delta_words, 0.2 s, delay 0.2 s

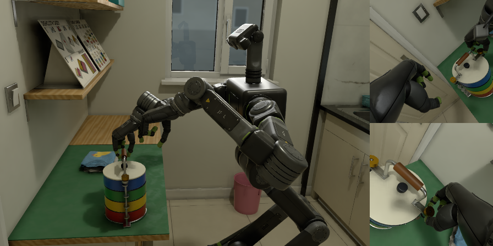R -220 500 1118, 0 100 0, -93 0 -36, 10, tips 11 29 125, 18 63 125, 7 45 70, -10 42 62, -22 41 56. L -95 360 915, -21 98 2, 97 21 -9, 26, tips 15 -18 124, 15 -75 125, 6 -44 74, -10 -40 66, -21 -39 60. Base. Camera 700, 1 31 95, 100 -3 0

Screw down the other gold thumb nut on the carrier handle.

R right 0 tipaway 0 open 6t505496500i497505500m500500500l500500500 L right 0 close 1t500500500i500499500m500500499l500500500 B500500500
